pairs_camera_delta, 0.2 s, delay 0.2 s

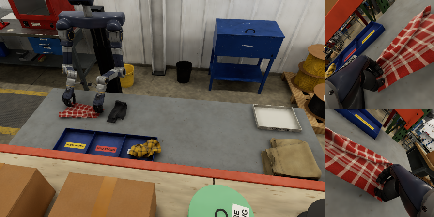R -727 -36 1724, 1 73 68, -29 65 -70, 18, tips 15 30 123, 21 62 125, 4 65 125, -13 62 122, -27 64 110. L -499 10 1672, 1 73 69, 28 -66 70, 11, tips 15 -35 124, 21 -61 125, 4 -61 125, -13 -60 122, -28 -62 109. Base. Camera 1183, -2 -71 -70

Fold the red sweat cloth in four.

R: position x=+0 y=+4 z=+3 rotation rx=+0.0 ry=-0.1 rz=+0.1 grip=-18 thumb thumb_x=+3 thumb_y=+26 thumb_z=-9 index index_x=-1 index_y=-14 index_z=-5 middle middle_x=+0 middle_y=-9 middle_z=-3 ring ring_x=+0 ring_y=-4 ring_z=+0 little little_x=+0 little_y=-5 little_z=+0 | L: position x=+1 y=+3 z=+5 rotation rx=+0.4 ry=+0.1 rz=+0.0 grip=-11 thumb thumb_x=+2 thumb_y=-18 thumb_z=-6 index index_x=+0 index_y=+11 index_z=-3 middle middle_x=+0 middle_y=+6 middle_z=-2 ring ring_x=+0 ring_y=+4 ring_z=+0 little little_x=+1 little_y=+4 little_z=+0 | base forward=+0 left=+0 turn_left=+0.0
